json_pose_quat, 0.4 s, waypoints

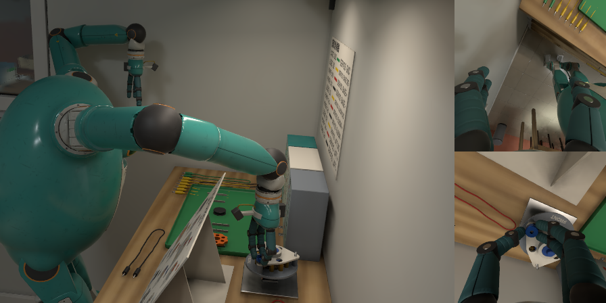R 407 -473 101, 0 0 -100, 2 100 0, 16, tips 0 -16 146, 12 17 147, -12 17 146. L 253 375 299, 0 0 -100, 0 -100 0, 126, tips 0 75 145, 12 -74 147, -12 -74 147. Base. Camera -59 -1386 691, 35 88 -31, 94 -34 7
{"right": {"position": [0.407, -0.473, 0.101], "rotation": [0.001, -0.008, -1.000, 0.000], "gripper": 0.016, "thumb": [0.000, -0.016, 0.146], "index": [0.012, 0.017, 0.147], "middle": [-0.012, 0.017, 0.146]}, "left": {"position": [0.253, 0.375, 0.299], "rotation": [0.001, -1.000, 0.000, -0.001], "gripper": 0.126, "thumb": [0.000, 0.075, 0.145], "index": [0.012, -0.074, 0.147], "middle": [-0.012, -0.074, 0.147]}, "base": [0.000, 0.000, 0.000]}

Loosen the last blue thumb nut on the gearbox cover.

{"right": {"position": [0.408, -0.472, 0.101], "rotation": [0.000, 0.211, -0.978, 0.001], "gripper": 0.000, "thumb": [0.000, -0.009, 0.143], "index": [0.012, 0.011, 0.145], "middle": [-0.012, 0.012, 0.145]}, "left": {"position": [0.253, 0.376, 0.299]}}
